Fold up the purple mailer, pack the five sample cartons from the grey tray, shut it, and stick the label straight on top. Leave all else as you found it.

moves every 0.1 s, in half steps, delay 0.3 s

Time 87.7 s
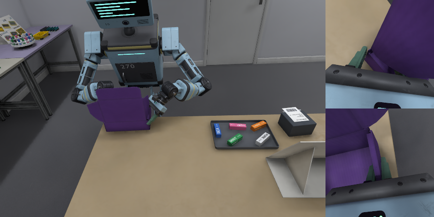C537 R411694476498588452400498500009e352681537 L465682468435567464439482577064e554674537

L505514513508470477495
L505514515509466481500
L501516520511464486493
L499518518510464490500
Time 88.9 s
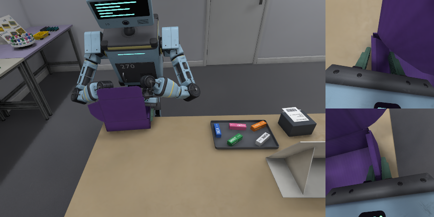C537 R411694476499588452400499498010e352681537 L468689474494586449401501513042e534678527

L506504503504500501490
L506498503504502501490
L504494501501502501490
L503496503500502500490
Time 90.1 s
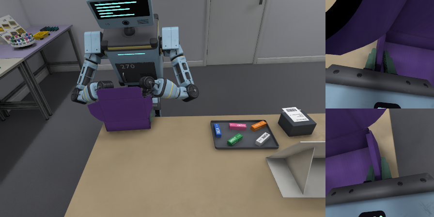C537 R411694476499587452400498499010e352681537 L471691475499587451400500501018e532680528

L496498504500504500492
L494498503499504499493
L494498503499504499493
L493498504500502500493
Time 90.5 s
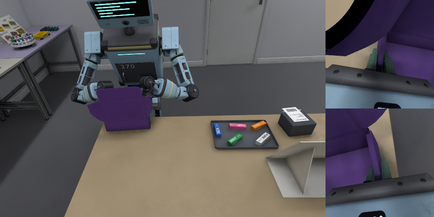C537 R411694476499587452400499499010e352681537 L471690475499587451400500501014e532680528

hold
L492498506499504501495
L493496504499504501495
L492496503499504501495
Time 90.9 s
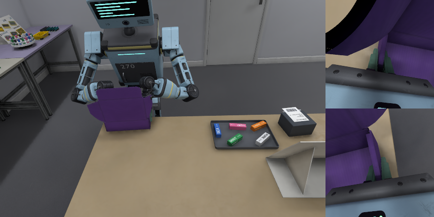C537 R411694476499588452400498499010e352681537 L471691475500587451400501500011e532680528

hold
L492498506500506503504
hold
hold
L490504504
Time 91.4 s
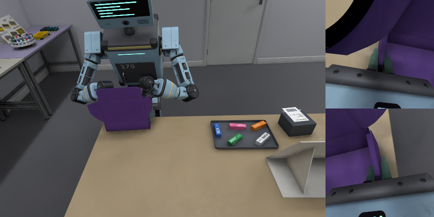C537 R411694476499587451400498499010e352681537 L471691475501587451400501500010e532680528

L490514504
L492522506
L492530506
L492538506
L492540503
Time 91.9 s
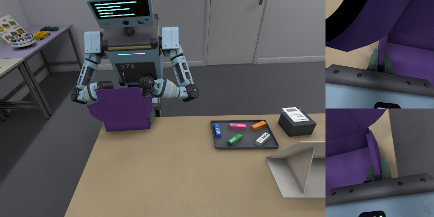C537 R411694476499588452400498499010e352681537 L471691475501587450400501500010e532680528

L492536503504506504500
hold
hold
R500480494500502506500 L494510500501504501490
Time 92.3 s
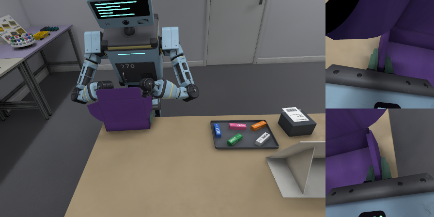C537 R411694476499588452400498500010e352681537 L471694476501587450400501500010e533681530

R500456489 L497490497503502500500e501490490
R502458458500504503500 L501468484
R504474429 L503456470
R498490412499510499500e522470460 L497470448500506497500
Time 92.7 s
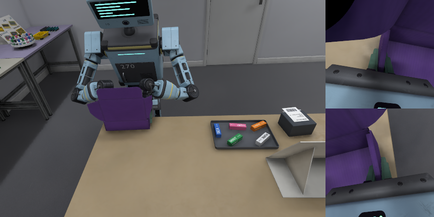C537 R410691476497588453400496499010e353680536 L471694475499587452400500501010e532681530

R495502407 L495486429
R495504407499512507500 L495494421499510501500
R495504412499514507500 L496494419499512501500
R494504445 L495492421
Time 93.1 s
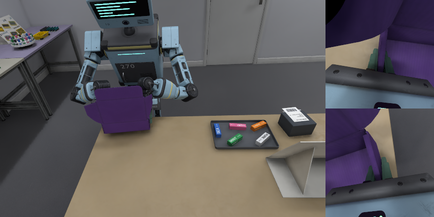C537 R411686461500588453400499499011e356675529 L472688465503588452400502499011e530676524

R494504478 L495492427499510504500
L496494455
L500498486
hold
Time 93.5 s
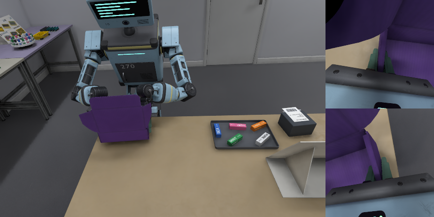C537 R411687447497588453400499503011e361670522 L472688447500588452400502503011e527671518

hold
L500498500
L500498500499502499500 B501503500
B502507500
B503512500
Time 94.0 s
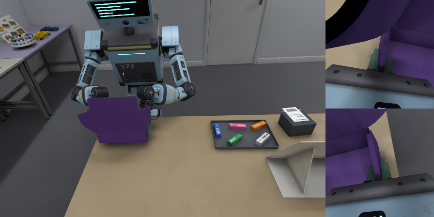C537 R411687447496588452400497504009e362669522 L471687444499588452400501504009e525669516

B505516500
B506521500
B507525500
B508528500
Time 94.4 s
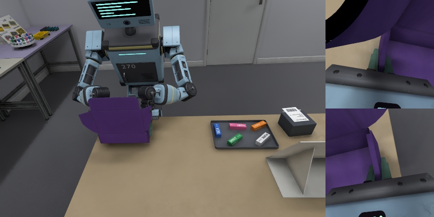C537 R414687446496588452400498504009e365669521 L474687443499588452400501505009e528669515

B509531500
B509533499
B510535499
B510536500
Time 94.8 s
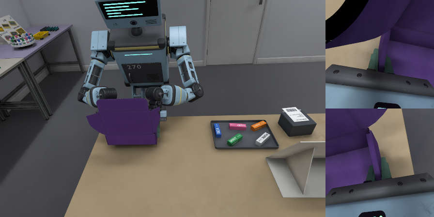C537 R424687442496588452400498504009e375669518 L485687439499588452400501505009e538669511

B510536500
B510536500
B510535500
B510533500
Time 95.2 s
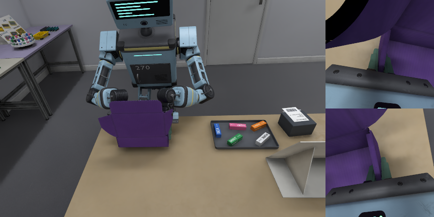C537 R439687438496588452400497504009e390669513 L500687434499588452400501505009e554669506

B509531500
B508528500
B507525500
B506521500
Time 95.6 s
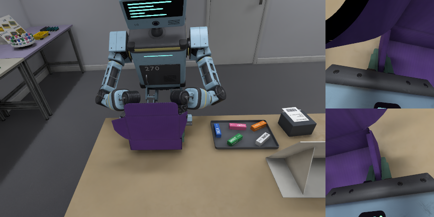C537 R455687432496588452400497504009e406669508 L515687429499588452400501505009e569669501

B504516499
B503512499
B502507500
hold
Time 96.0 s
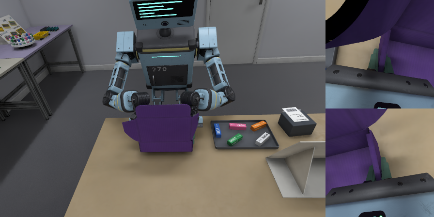C537 R466687429496588452400497504009e417669504 L527687425499588452400501505009e580669498

hold
hold
hold
hold
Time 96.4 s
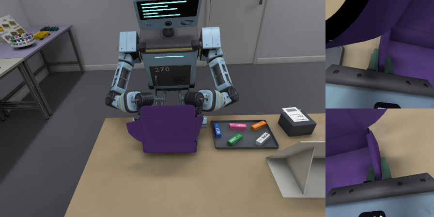C537 R470687428496588452400497504009e420669503 L530687424499588452400501505009e584669497

R497518503500502500500 L497516500
R494534506500504497500 L493530499497504500500
R494534503 L494532500
R497524500 L497524500
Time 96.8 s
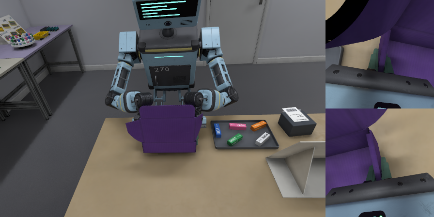C537 R469687428496588452400497504009e420669503 L530687424499588452400501505009e583669497

R499514501 L499514501
R500506500501502501500
R500502500 L500502500
hold
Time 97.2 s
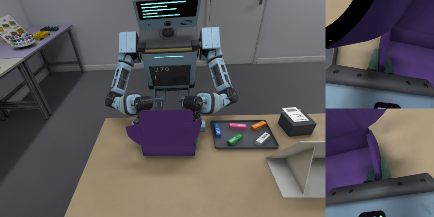C537 R468693429496588452400499505009e419673506 L529693424498587451400501506009e583671499

R500502500500502500524 L500502500496502499524
hold
L500502500497502500500
hold
R501496501499500501500 L501496501
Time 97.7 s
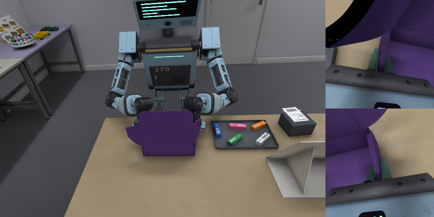C537 R468694429496588453400499505010e419673506 L528694424498588452400501506014e583671499

R502470516 L502470518
R502440532497500500500 L502440535499498501500
R501426540497498497500 L503426544
R500426538497496497511 L505426544500500500540
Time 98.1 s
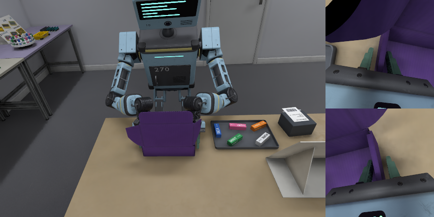C537 R468693429496588453400498506033e419673506 L528694425498587451400501507033e584672499

R494430530496488499500 L512430536501510499540
R486434520496480499500 L523436528504520496540e533460482
R483446509494472497500 L532450516507526493540e552446480
R482458499494466497500 L535466503510532490536e556444484
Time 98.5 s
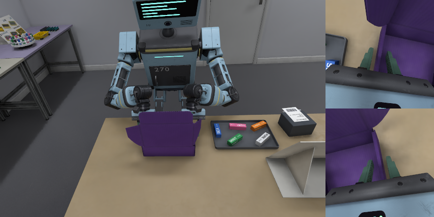C537 R469679437498587450400500504040e418671505 L529679433498587450400501506038e585670498

R477468492494466497500 L535476498510534490500e554446490
R476470491493466499500 L537480496508534491500e551448496
R477472492493466499500 L534484499510534490500e547452500
R480472492494466497500 L531488502510532490500e541452500
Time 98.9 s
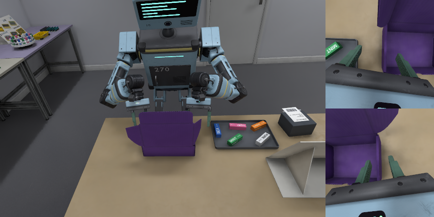C537 R465667439510585448401501484044e411667505 L535668437493589455403505526096e595660494

R477472492494466497500 L528490505508532491500e538458503
R477472492494466497505 L527494509508534491500e530470506
R479472491494466497500 L526494511510534490500
R477472486494466497500 L526496513510532490500
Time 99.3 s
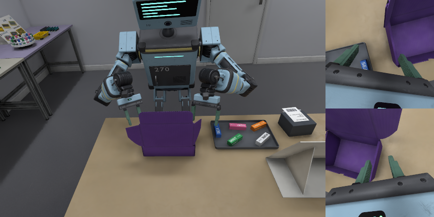C537 R460660437525582448409501458044e403664507 L543664437489593464414510550103e605649494

R477472484496466496500 L523500516508532491500e521478507
R477470481496466493500 L522500518508534491500e524470506
R478470477497466492500 L522500518510534490500e520474505
R477470472498468493500 L520500519510534490500e517476505
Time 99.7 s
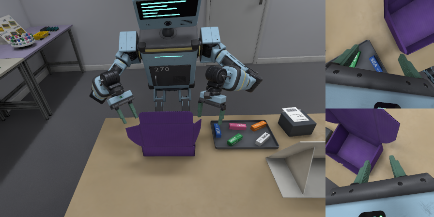C537 R455654435540579454423501436049e398660508 L549663440488596473430511571103e611644495

R478470471498468493500 L520502519508532491500e519472507
R478470471497466492500 L522502518508532491500e514478505
R477470472497466492500 L523502519508534488500e514478505
R477470472497468492500 L522500521508534488500e514474505
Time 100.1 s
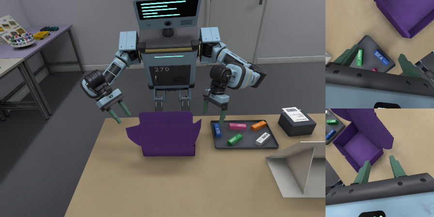C537 R450648430555576465443503418049e397654505 L553663444489598483452510587103e615638497

R477470472497468492500 L522500521508532491500e511478505
R478472474498470493500 L520502519508532491500e511478505
R488482483498480496500 L523502519510534490500e510476504
L522500518510532490500e507482504
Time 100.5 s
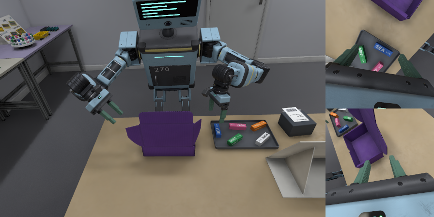C537 R445641424567571480466505406049e400645499 L558664448493599492477507597103e619632498

L512500511506518494500
R497502500
L500502500500500500500
hold
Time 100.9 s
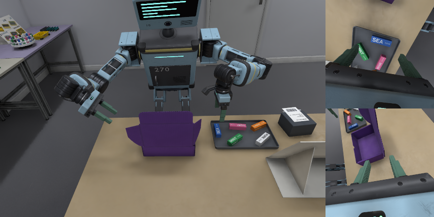C537 R442637420573568491482506402049e404635494 L563664453499600500502500600103e621628499

hold
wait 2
R499500501
hold
hold
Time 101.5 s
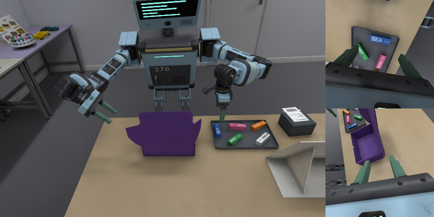C537 R442637420572568490481505402049e404635494 L563664453500600500504500600103e621628499

hold
L501536501
L503572503
L503586503
L501582501
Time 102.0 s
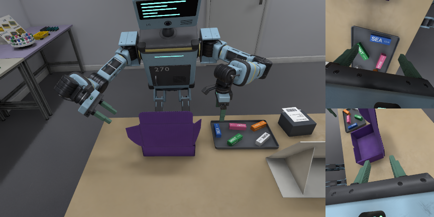C537 R442637420572568490481505402049e404635494 L563665453500600500504500600103e621628499

L500574503
L501564501
L500554500
L500542500
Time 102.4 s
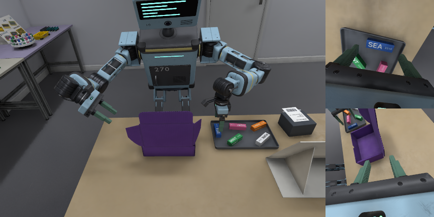C537 R442637420572568490481505402049e404635494 L564683454500600500504500600103e622635502

L500522500
hold
L500500500
L500500500500498500476
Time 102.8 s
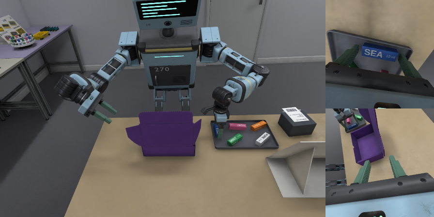C537 R442637420572568490481505402049e404635494 L564694454500600500504500600103e622640503

Le501494499
hold
hold
hold
L500500500500500500494
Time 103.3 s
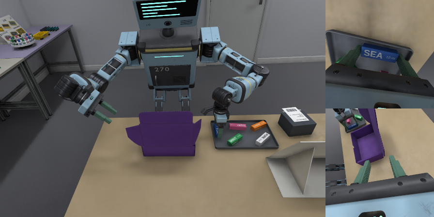C537 R442637420572568490481505402049e404635494 L564694454500600500503500600085e622640503

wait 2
L496464499
L489430495
L464422480
L440432468500502500500
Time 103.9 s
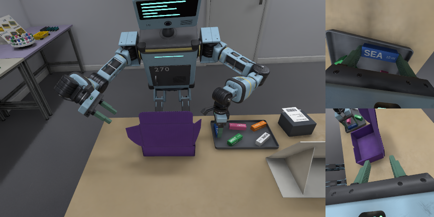C537 R442637420572568490481505402049e404635494 L564693454500600501503499600084e622640503

L421442464
L411454468e424474447
L403470480
L396486490
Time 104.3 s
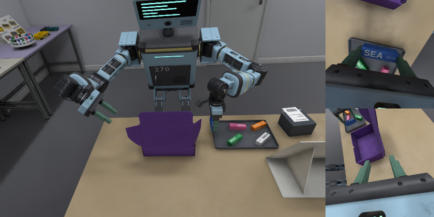C537 R442637420572568490481505402049e404635494 L554677449500600500504500600084e616635496

L395498494
L394500493
L394500490
L394500487
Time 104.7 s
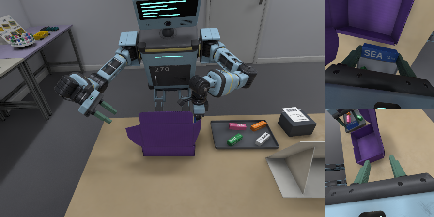C537 R442637420572568490481505402049e404635494 L532672444500600500504500600084e598631486

L395502486e399484487
L395502483
L395500480
L399506481
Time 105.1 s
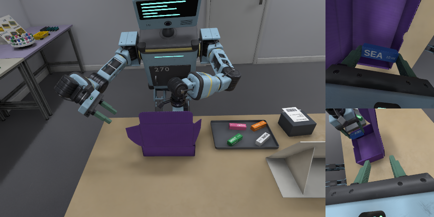C537 R442637420572568490481505402049e404635494 L508672442500600501504499600084e576631480

L413528484
L433556486
L464582491
L491590495
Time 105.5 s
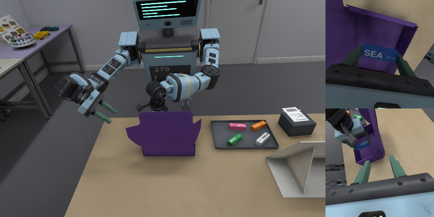C537 R442637420572568490481505402049e404635494 L486673438500600501504499600084e551627481

L503572497
L501542499500500500514
L500518500500500500507
L500506500
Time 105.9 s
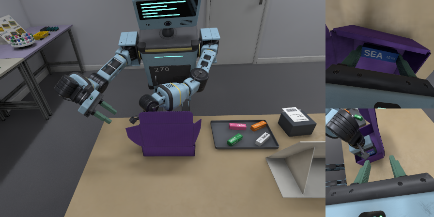C537 R442637420572568490481505402049e404635494 L479690436500600500504500600084e539633485

hold
hold
hold
hold
